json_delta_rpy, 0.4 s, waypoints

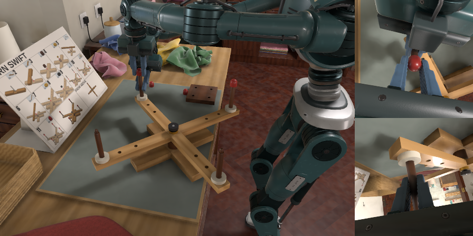R 584 99 133, -1 78 -62, -100 -1 0, 12. L 584 102 194, 1 -1 -100, -100 -2 -1, 21. Base. Camera 272 927 645, 17 -79 -59, -98 -21 0

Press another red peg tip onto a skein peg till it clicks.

{"right": {"position": {"x": -0.1, "y": 1.4, "z": 5.3}, "rotation": {"roll": 0.9, "pitch": -0.7, "yaw": 0.7}, "grip": 0.00}, "left": {"position": {"x": -0.1, "y": 0.1, "z": -6.0}, "rotation": {"roll": 0.1, "pitch": 0.0, "yaw": 0.0}, "grip": 0.00}}
